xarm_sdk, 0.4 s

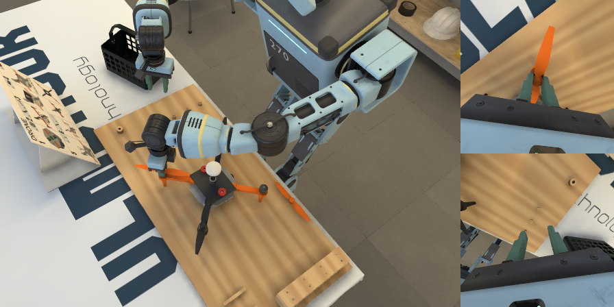R 467 -229 962, 0 1 -100, 70 -71 0, 42. L 597 6 870, 0 0 -100, -71 -71 0, 18. Base. Camera 858 602 1946, -37 -41 -83, -81 59 7
right.set_servo_cartesian([467.5, -228.7, 962.3, -179.8, -0.4, 44.4])
right.set_gripper_position(325)
left.set_servo_cartesian([597.0, 5.7, 869.9, -179.9, 0.0, -44.9])
left.set_gripper_position(140)
base.move(0.0, 0.0, 0.0)

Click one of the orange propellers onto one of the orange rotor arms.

right.set_servo_cartesian([467.5, -228.8, 961.8, -179.8, -0.4, 44.4])
left.set_gripper_position(325)
